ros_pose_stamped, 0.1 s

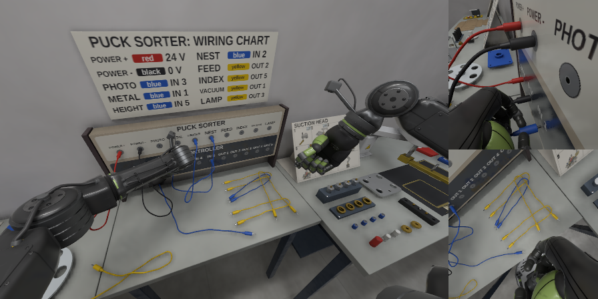R 351 -298 329, -4 87 -49, 37 -44 -82, 14, tips 17 27 106, 17 67 108, 7 43 74, -10 40 66, -21 40 59. L 631 98 134, 53 4 -85, 7 -100 0, 1, tips 16 -35 107, 19 -56 109, 7 -45 62, -10 -43 56, -22 -42 51. Base. Head -17 36. Camera 107 -29 608, 77 -24 -59, -29 -96 0
right_pose: {position: {x: 0.3511, y: -0.2982, z: 0.3294}, orientation: {x: -0.845, y: -0.173, z: -0.078, w: 0.500}}
right_gripper: {position: 0.0136}
right_thumb: {thumb_x: 0.0171, thumb_y: 0.0265, thumb_z: 0.1063}
right_index: {index_x: 0.0173, index_y: 0.0671, index_z: 0.1079}
right_middle: {middle_x: 0.0066, middle_y: 0.0432, middle_z: 0.0737}
right_ring: {ring_x: -0.0099, ring_y: 0.0400, ring_z: 0.0657}
right_little: {little_x: -0.0212, little_y: 0.0395, little_z: 0.0590}
left_pose: {position: {x: 0.6311, y: 0.0976, z: 0.1336}, orientation: {x: -0.960, y: -0.032, z: -0.276, w: 0.011}}
left_gripper: {position: 0.0007}
left_thumb: {thumb_x: 0.0164, thumb_y: -0.0348, thumb_z: 0.1067}
left_index: {index_x: 0.0186, index_y: -0.0558, index_z: 0.1094}
left_middle: {middle_x: 0.0068, middle_y: -0.0452, middle_z: 0.0624}
left_ring: {ring_x: -0.0105, ring_y: -0.0431, ring_z: 0.0556}
left_little: {little_x: -0.0220, little_y: -0.0418, little_z: 0.0507}
base: {forward: 0.0000, left: 0.0000, turn_left: 0.000}
head: {pan: -0.297, tilt: 0.627}

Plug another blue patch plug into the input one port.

right_pose: {position: {x: 0.3511, y: -0.2981, z: 0.3294}, orientation: {x: -0.845, y: -0.173, z: -0.078, w: 0.500}}
right_gripper: {position: 0.0138}
right_thumb: {thumb_x: 0.0171, thumb_y: 0.0258, thumb_z: 0.1059}
right_index: {index_x: 0.0173, index_y: 0.0672, index_z: 0.1079}
right_middle: {middle_x: 0.0066, middle_y: 0.0435, middle_z: 0.0731}
right_ring: {ring_x: -0.0100, ring_y: 0.0404, ring_z: 0.0655}
right_little: {little_x: -0.0209, little_y: 0.0395, little_z: 0.0591}
left_pose: {position: {x: 0.6372, y: 0.0976, z: 0.1346}, orientation: {x: -0.960, y: -0.032, z: -0.277, w: 0.011}}
left_gripper: {position: 0.0000}
left_thumb: {thumb_x: 0.0194, thumb_y: -0.0536, thumb_z: 0.0957}
left_index: {index_x: 0.0224, index_y: -0.0376, index_z: 0.0961}
left_middle: {middle_x: 0.0068, middle_y: -0.0453, middle_z: 0.0623}
left_ring: {ring_x: -0.0102, ring_y: -0.0425, ring_z: 0.0557}
left_little: {little_x: -0.0216, little_y: -0.0418, little_z: 0.0506}
base: {forward: 0.0001, left: -0.0002, turn_left: 0.000}
